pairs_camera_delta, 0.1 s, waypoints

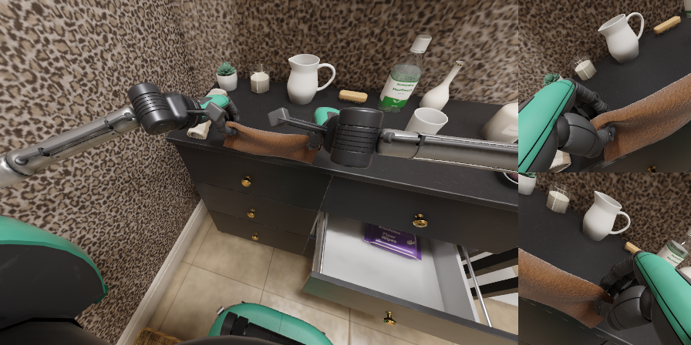R 124 -72 470, -6 36 93, 27 -89 36, 5, tips 16 39 123, 20 60 125, 4 60 124, -12 56 121, -27 58 109. L -68 -112 514, 32 42 85, -29 90 -34, 4, tips 17 -41 122, 22 -60 125, 4 -60 124, -13 -56 122, -27 -57 109. Base. Head 18 42. Camera 1266, -5 -64 -77

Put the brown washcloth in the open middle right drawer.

R: position x=+0 y=-3 z=-2 rotation rx=-3.3 ry=-0.6 rz=+1.1 grip=-5 thumb thumb_x=+3 thumb_y=+26 thumb_z=-12 index index_x=+0 index_y=-16 index_z=-5 middle middle_x=+0 middle_y=-6 middle_z=-2 ring ring_x=+0 ring_y=+0 ring_z=+0 little little_x=+0 little_y=+0 little_z=+0 | L: position x=+0 y=-2 z=-1 rotation rx=-3.5 ry=-0.7 rz=+0.5 grip=-4 thumb thumb_x=+2 thumb_y=-24 thumb_z=-12 index index_x=-1 index_y=+17 index_z=-6 middle middle_x=+0 middle_y=+6 middle_z=-3 ring ring_x=+0 ring_y=-1 ring_z=+0 little little_x=+0 little_y=-1 little_z=+0 | base forward=+0 left=+0 turn_left=+0.0
